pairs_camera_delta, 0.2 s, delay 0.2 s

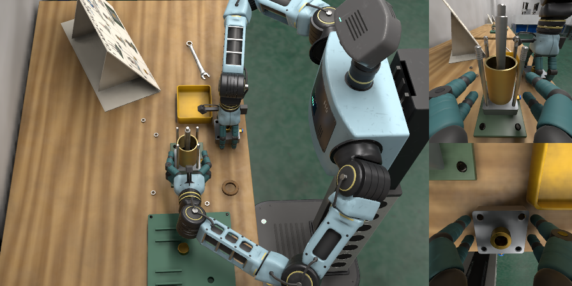R 37 -39 1721, -5 54 84, -7 -84 54, 92, tips 18 -54 131, 19 54 131, -19 54 131, -19 -54 131. L -75 47 1571, -7 -69 72, 100 -3 7, 76, tips 19 46 131, 19 -46 131, -19 -46 131, -19 46 131. Base. Camera 1447, 5 -54 -84

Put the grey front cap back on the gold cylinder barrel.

R: position x=+0 y=+0 z=+0 grip=+1 index index_x=+0 index_y=+0 index_z=+0 middle middle_x=+0 middle_y=+0 middle_z=+0 ring ring_x=+0 ring_y=+0 ring_z=+0 | L: position x=+1 y=+24 z=-15 rotation rx=+0.0 ry=+0.1 rz=+0.1 grip=+1 thumb thumb_x=+0 thumb_y=+1 thumb_z=+0 index index_x=+0 index_y=-1 index_z=+0 middle middle_x=+0 middle_y=+0 middle_z=+0 ring ring_x=+0 ring_y=+0 ring_z=+0 | base forward=+0 left=+0 turn_left=+0.0
